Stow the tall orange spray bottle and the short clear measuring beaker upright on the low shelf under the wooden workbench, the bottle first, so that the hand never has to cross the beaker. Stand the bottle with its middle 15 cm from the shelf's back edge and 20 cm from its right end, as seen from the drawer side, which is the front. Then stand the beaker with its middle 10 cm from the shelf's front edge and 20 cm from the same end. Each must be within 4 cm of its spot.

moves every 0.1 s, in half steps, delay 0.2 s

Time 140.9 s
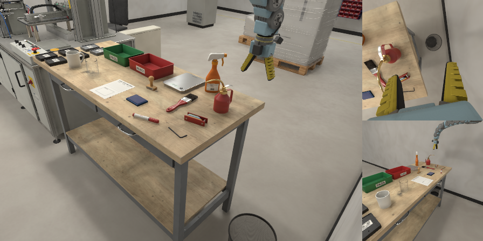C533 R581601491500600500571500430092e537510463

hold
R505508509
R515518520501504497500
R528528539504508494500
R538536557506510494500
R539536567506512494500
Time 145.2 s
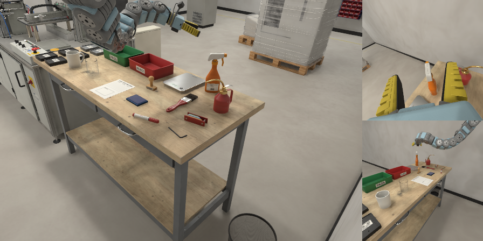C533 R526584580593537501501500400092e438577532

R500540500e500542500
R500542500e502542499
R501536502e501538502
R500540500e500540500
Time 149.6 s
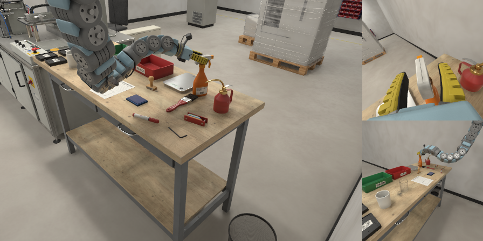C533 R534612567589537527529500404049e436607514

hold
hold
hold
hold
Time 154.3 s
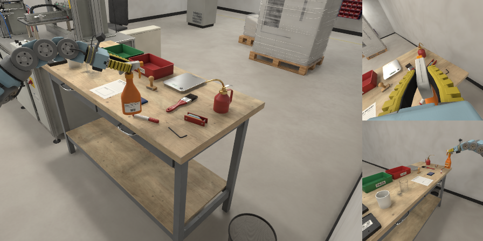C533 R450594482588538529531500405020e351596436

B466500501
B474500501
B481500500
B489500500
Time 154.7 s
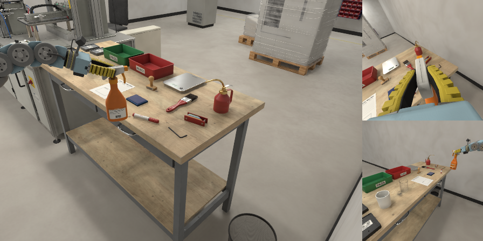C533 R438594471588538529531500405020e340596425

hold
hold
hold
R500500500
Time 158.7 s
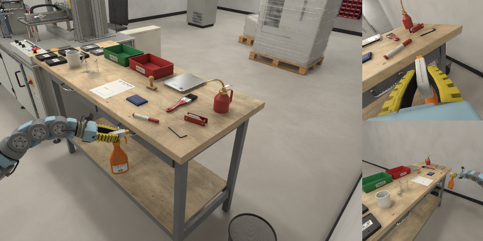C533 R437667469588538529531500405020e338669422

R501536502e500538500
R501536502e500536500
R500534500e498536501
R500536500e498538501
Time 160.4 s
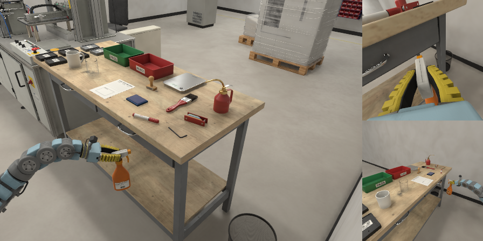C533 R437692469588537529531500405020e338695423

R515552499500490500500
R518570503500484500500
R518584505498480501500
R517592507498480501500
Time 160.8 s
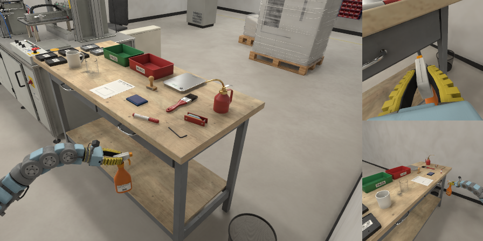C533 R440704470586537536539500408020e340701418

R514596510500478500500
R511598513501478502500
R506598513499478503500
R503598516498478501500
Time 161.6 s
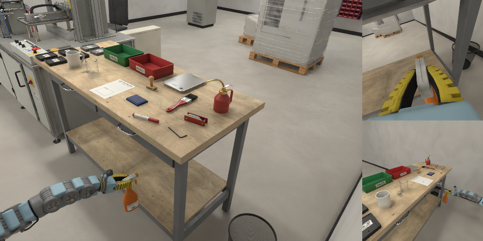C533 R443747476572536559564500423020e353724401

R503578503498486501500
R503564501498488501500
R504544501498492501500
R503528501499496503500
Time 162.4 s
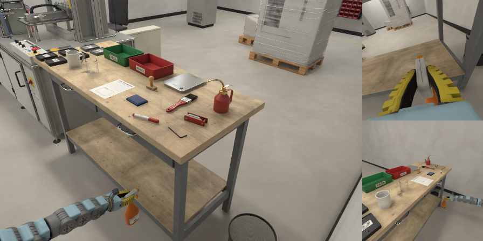C533 R443769477564538567573500431020e364733393

hold
hold
R498496501
hold
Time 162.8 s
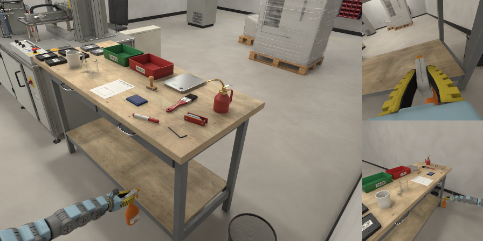C533 R443770477563537568573500432020e364733393

hold
hold
hold
B501500500
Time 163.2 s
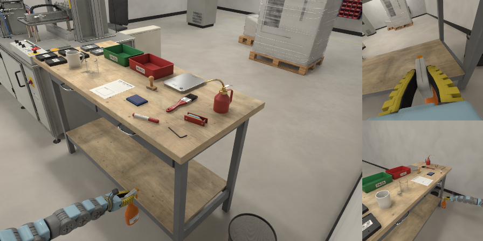C533 R443769477563537568573500432020e364733393

B507500500
B516500500
B525500500
B534500500
B541500500
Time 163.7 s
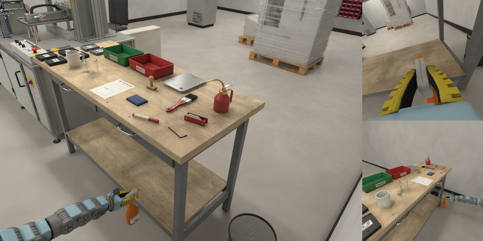C533 R447770481563537568573500432020e368733397

B548500500
B553499500
B558499500
B562500500
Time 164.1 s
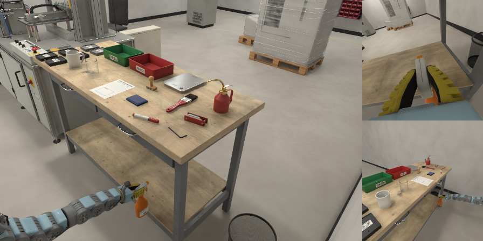C533 R459770494563537568573500432020e382733412

B566500500
B569499500
B570499500
B569500500
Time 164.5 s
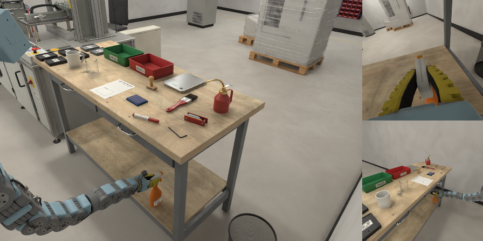C533 R481769517563537568573500432020e402733432

B568500500
B565499500
B562499500
B559500500
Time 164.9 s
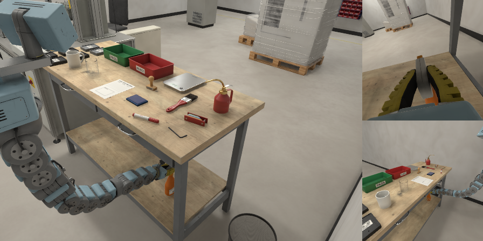C533 R503769538563537568573500432020e423733454

B554500500
B547499500
B540500500
B533500500
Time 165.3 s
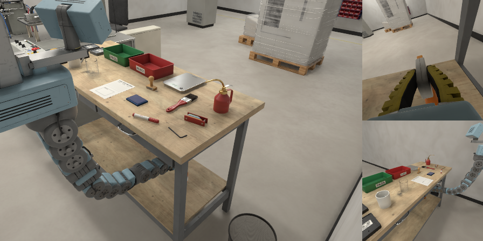C533 R520769556563537568573500432020e440733471

B526499500
B517500500
B508500500
hold
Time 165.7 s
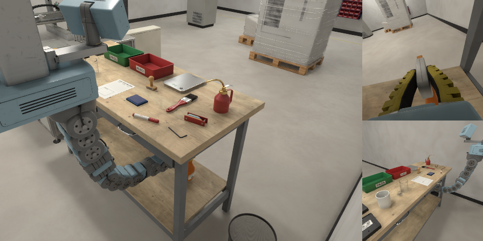C533 R529769564564537568573500432020e449733479

hold
hold
hold
hold
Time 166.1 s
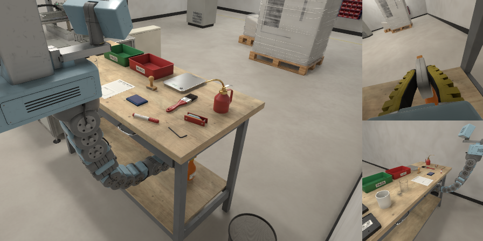C533 R528770563563537568573500432020e449733480

hold
hold
R501500502
R501504502
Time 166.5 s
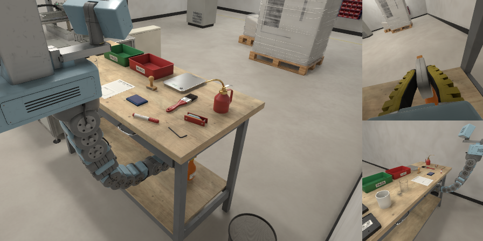C533 R528769564563537568573500432020e449733480

R501508502
R500510500
R503508501
R503508501
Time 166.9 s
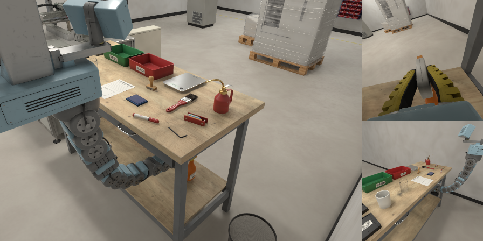C533 R528772564563537568573500432020e449733480

R503506501
R503506501
R503506501
R501506502
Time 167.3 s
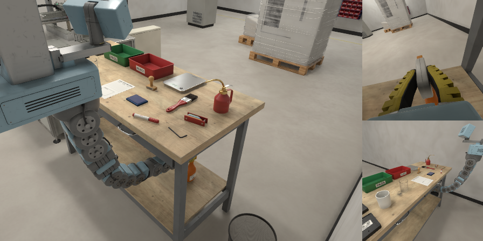C533 R529774564564537568573500432020e450733481

R498506501
R498506501
R501506502
R500498500
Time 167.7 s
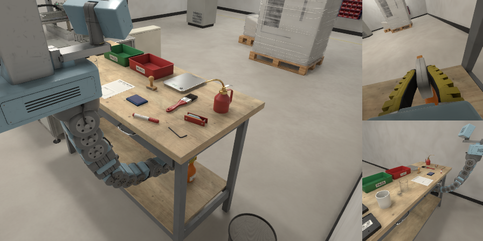C533 R529775564563537568573500432020e450733481

hold
hold
hold
hold
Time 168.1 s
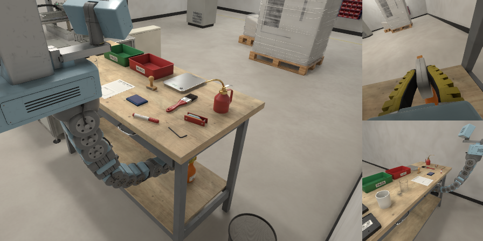C533 R528775564563537568573500432020e450733481

hold
R502498499500500500540
R503500501500500500540
R501500502500500500540
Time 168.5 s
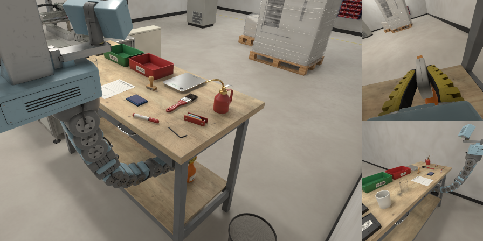C533 R529775564564537568573500432025e450733481

R498502501500500500535
hold
R499500498
R502498499498500501525
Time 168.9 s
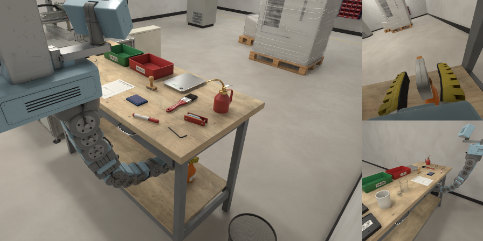C533 R528775564564537568573500432067e450733481

R491500490
R477498476
R454500454
R438498434
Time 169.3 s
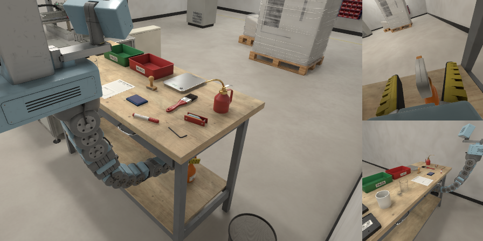C533 R527775562563538568573500432092e448735478

R426498429
R421496433499498498500
R411492453498492501500
R402488477495486504500
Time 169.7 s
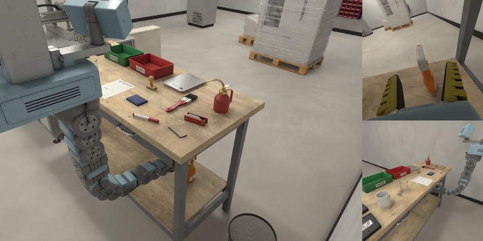C533 R508773546561539568574499433092e433739462

R397482494494482506500
R391484500492480507500
R391480502493480504500
R391480502493480504500
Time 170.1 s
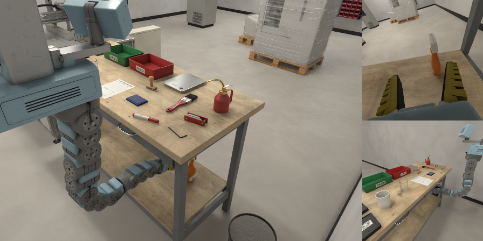C533 R488770544551546573582500442092e421737451

R389480502492480507500
R392476504493482504500
R390478504491482505500
R391470506493482504500
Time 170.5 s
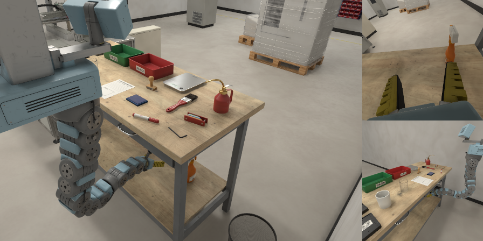C533 R464766543539552576589499454092e409734445

R392472504493484504500
R394468503494486502500
R394466505494486502500
R394464505493486504500
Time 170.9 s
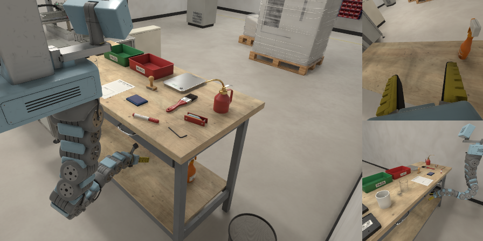C533 R441759544529557577594499465092e396727443

R397460506494488502500
R397458506496490501500
R395456507496492501500
R400450509498494501500
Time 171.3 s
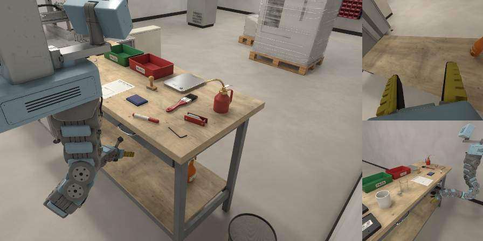C533 R416749544521562576596499473092e382716442

R403446511498494501500e459464497
R404442510e470480497
R409436511
R410432515503500501500
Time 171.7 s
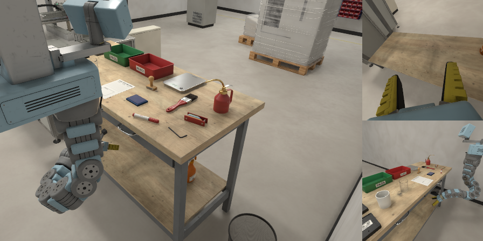C533 R397739546519563576597499476092e372707442

R413428516
R421424515504502499500e446462515
R427418515504504499500e443456519
R428414517504504499500e445460524
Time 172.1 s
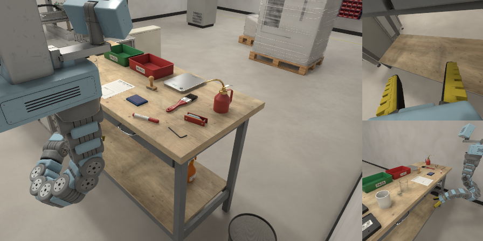C533 R377721549520561576597499475092e361699444

R433412520504504499500e449464531
R437408520504504501500e451462537
R442406521504504501500e450456541
R447404524504504499500e451452543
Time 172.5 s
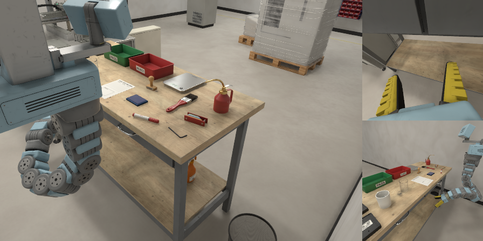C533 R362702552523559577596500471092e350691450

R454402526502504499500
R459400528502502499500
R464400531
R472396536503502501500
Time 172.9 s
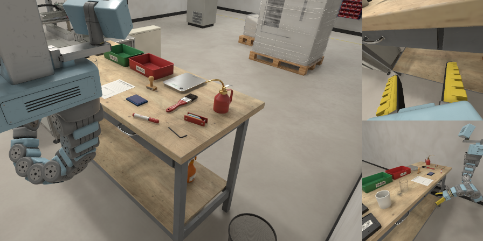C533 R353683557526558577595499469092e339680460

R479400545
R488404554502500499500
R503414568
R514424582
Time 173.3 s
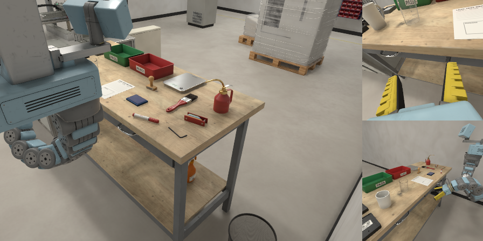C533 R348662566527557577594500467092e333665475

R525438591
R533450594502498499500
R538458597
R539460599504498501500
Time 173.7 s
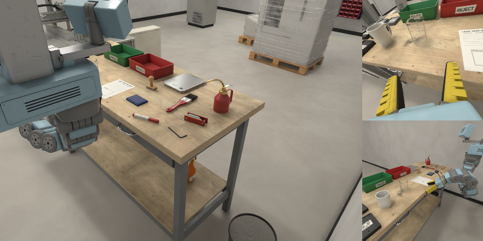C533 R354647587528557577594499466092e338654496

R537462595
R535464588
R529470570503496501500
R521480550
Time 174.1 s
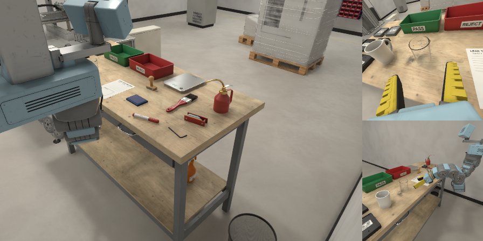C533 R360639605529556578594499466092e349645516

R513488527
R506496511503498501500
hold
hold
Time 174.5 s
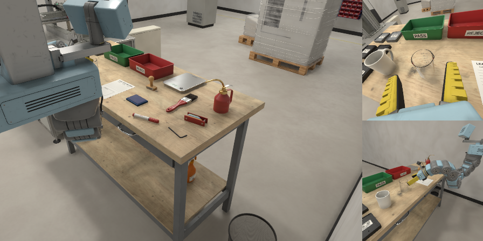C533 R363636612528555579594500467092e354642522

hold
hold
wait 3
R506510511
R512524525
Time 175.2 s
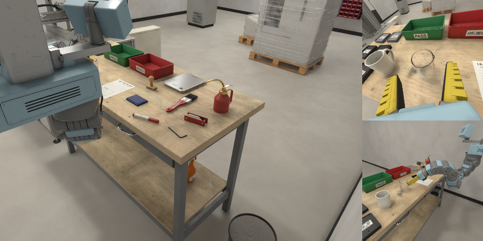C533 R363637612527555579595500467092e354642522

R519536540
R520540548
R517536547
R515528539
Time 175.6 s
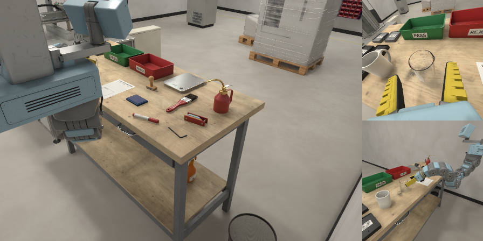C533 R367644620528555579594499467092e360646527

R512522530
R507518523503498501460
R502510514503498501460
R501502504500498500460
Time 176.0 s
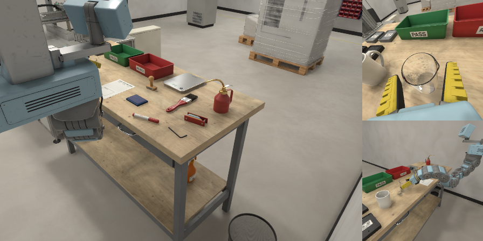C533 R369649627528555579594499467092e365648532

R500500500500498500460
R500500500500500500490
R500500500500500500490
R498498501500500500490
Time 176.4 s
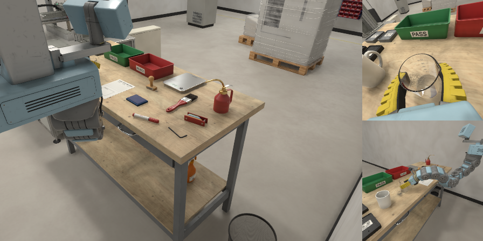C533 R370650628527554579595500467067e365648532

hold
hold
R500500500
hold
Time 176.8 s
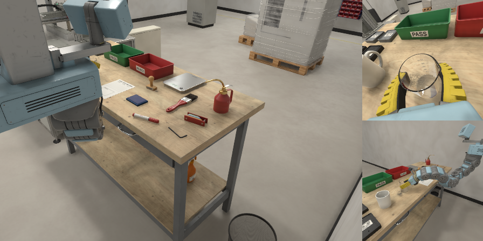C533 R370650628527554579595500467067e365648532

hold
hold
R498484494
R496466487
R488448470
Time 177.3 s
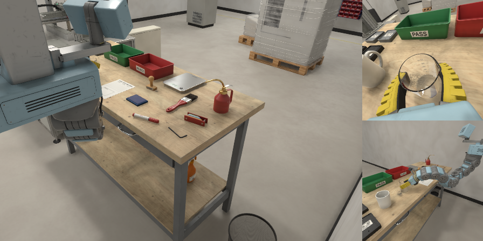C533 R369647627527554579595500468067e365647532

R481440456
R477444449
R477454449
R483464459500502500500
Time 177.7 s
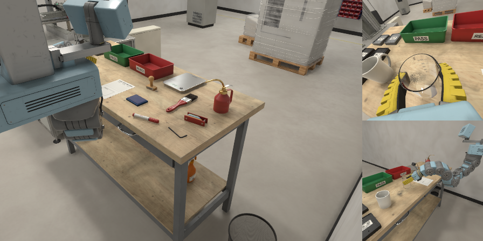C533 R366635617527554580595500468067e359641527

R487478473
R494490487
hold
R500498500
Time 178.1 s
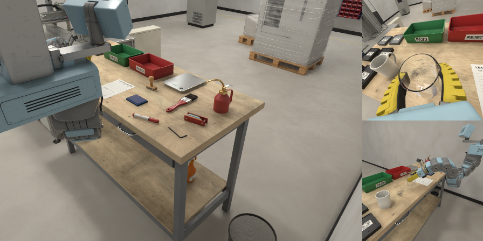C533 R363631612527554580595500467067e355638523

hold
R499498496
R492498482
R483496461
R470498434500502500500
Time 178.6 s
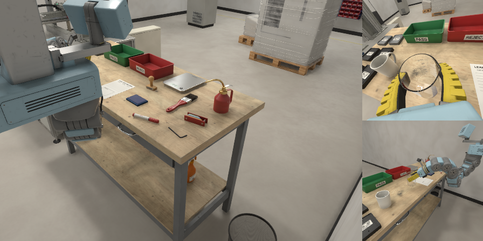C533 R363631610527554580595500468067e354638522

R463502411
R461516401497506499500
R466526402497508499500
R473540406499508498500
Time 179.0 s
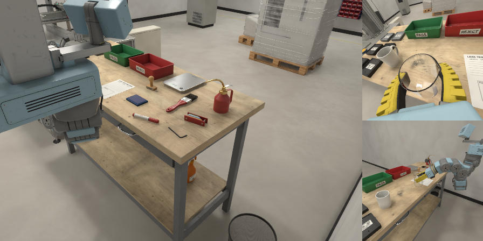C533 R356632593527554579594501467067e342641506

R480556408499510498500e453548402
R489568413499512498500e463552407
R496578423497512499500
R507586432497512499500
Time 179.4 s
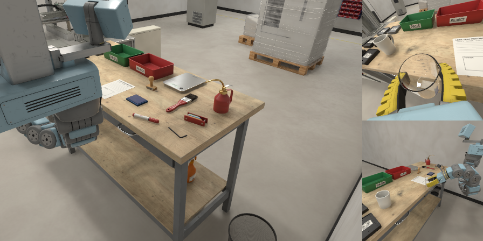C533 R352645571532554578592501461067e332651485

R514592439499510498500
R520594445500510500500
R526596450499510498500
R530596457497508499500
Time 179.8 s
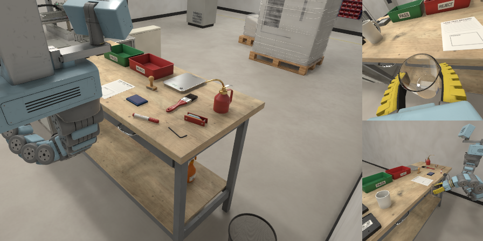C533 R356665558537554575589501455067e332667469

R537596459498508501500
R545596462
R546594468499504498500e544562448
R551592471
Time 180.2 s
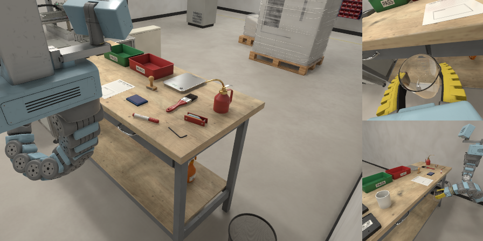C533 R363684550540554574588500452067e340683458

R556592471500502500500
R561588474500502500500
R564586477
R567584480500502500500
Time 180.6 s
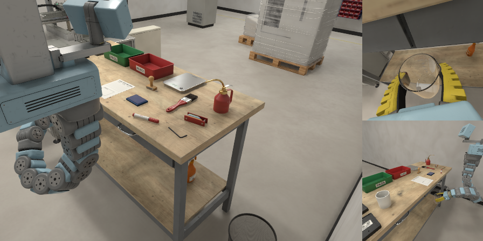C533 R375704545542554573587500450067e351696447

R570584482e551536464
R572582481500502500500e548530466
R572582481
R572580483498502501500
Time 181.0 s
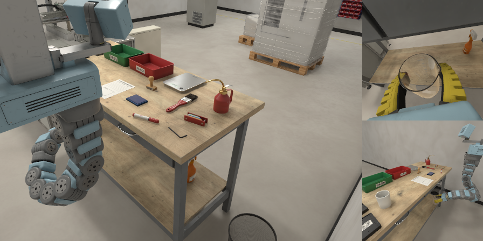C533 R391722541543554572586500449067e363704440

R577578483500504500500
R577576483
R577576483500502500500
R578576481
